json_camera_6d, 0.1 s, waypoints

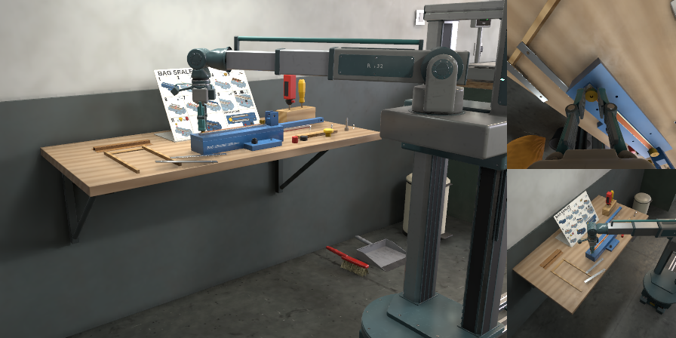R -177 -150 1689, 1 96 27, 8 -27 96, 20. Base. Camera 1227, -1 -96 -27
{"arm": {"position": [-0.177, -0.150, 1.689], "rotation": [-0.996, -0.013, 0.084, 0.084, -0.270, 0.959], "gripper": 0.020}, "base": [0.000, 0.000, 0.000]}

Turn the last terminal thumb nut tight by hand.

{"arm": {"position": [-0.177, -0.150, 1.689], "rotation": [-0.997, -0.012, 0.080, 0.080, -0.270, 0.959], "gripper": 0.035}, "base": [0.000, 0.000, 0.000]}
